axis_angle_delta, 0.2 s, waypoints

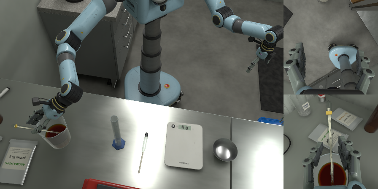R 367 -862 184, -10 -84 -53, -99 12 0, 36. L 614 241 78, 0 0 -100, 0 -100 0, 104. Camera 999 -750 1120, -46 31 -83, 56 83 0

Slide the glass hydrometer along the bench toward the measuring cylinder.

right position: 0.3 2.5 1.6
left position: 0.0 0.0 0.1
